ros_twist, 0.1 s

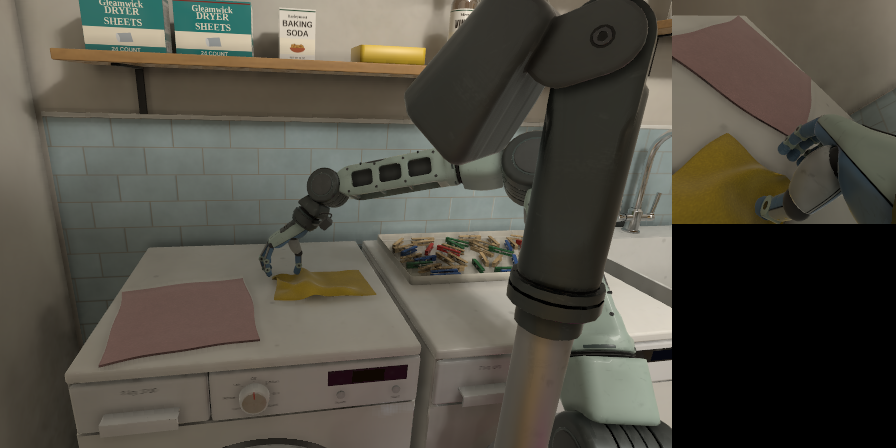R 785 348 891, -2 -1 -100, 2 100 -1, 49, tips 13 10 105, 18 70 105, 3 72 105, -11 70 102, -23 71 92. Camera -96 398 1294, 93 -18 -31, -18 -98 3

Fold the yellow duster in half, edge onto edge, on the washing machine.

twist: {linear: {x: 0.022, y: 0.001, z: -0.065}, angular: {x: -0.03, y: 0.06, z: -0.04}}
gripper: {position: 0.044}
thumb: {thumb_x: 0.008, thumb_y: 0.085, thumb_z: -0.010}
index: {index_x: 0.000, index_y: -0.041, index_z: -0.005}
middle: {middle_x: 0.000, middle_y: -0.026, middle_z: -0.005}
ring: {ring_x: 0.000, ring_y: -0.011, ring_z: 0.000}
little: {little_x: 0.000, little_y: -0.010, little_z: 0.000}
